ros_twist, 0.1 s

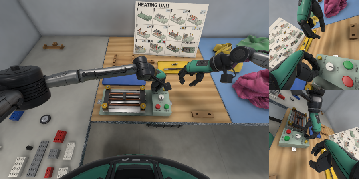R 451 -244 913, 0 0 -100, 51 86 0, 21, tips 15 29 124, 24 64 126, 7 65 125, -10 40 66, -22 39 59. L 455 -109 863, -2 1 -100, -70 72 2, 12, tips 14 -32 124, 24 -58 125, 9 -59 125, -11 -43 56, -22 -41 51. Base. Head 0 52. Camera 99 0 1363, 57 0 -82, 0 -100 0

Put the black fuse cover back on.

right_twist: {linear: {x: 0.000, y: 0.000, z: 0.000}, angular: {x: 0.00, y: 0.00, z: 0.00}}
right_gripper: {position: 0.021}
right_thumb: {thumb_x: 0.000, thumb_y: 0.000, thumb_z: 0.000}
right_index: {index_x: 0.000, index_y: 0.000, index_z: 0.000}
right_middle: {middle_x: 0.000, middle_y: 0.000, middle_z: 0.000}
right_ring: {ring_x: 0.000, ring_y: 0.000, ring_z: 0.000}
right_little: {little_x: 0.000, little_y: 0.000, little_z: 0.000}
left_twist: {linear: {x: -0.003, y: 0.003, z: 0.008}, angular: {x: 0.00, y: 0.00, z: 0.00}}
left_gripper: {position: 0.000}
left_thumb: {thumb_x: 0.013, thumb_y: -0.004, thumb_z: -0.002}
left_index: {index_x: 0.000, index_y: 0.000, index_z: 0.000}
left_middle: {middle_x: 0.000, middle_y: 0.000, middle_z: 0.000}
left_ring: {ring_x: 0.000, ring_y: 0.000, ring_z: 0.000}
left_little: {little_x: 0.000, little_y: 0.000, little_z: 0.000}
cmd_vel: {linear: {x: 0.000, y: 0.000}, angular: {z: 0.00}}
head: {pan: 0.00, tilt: 0.00}
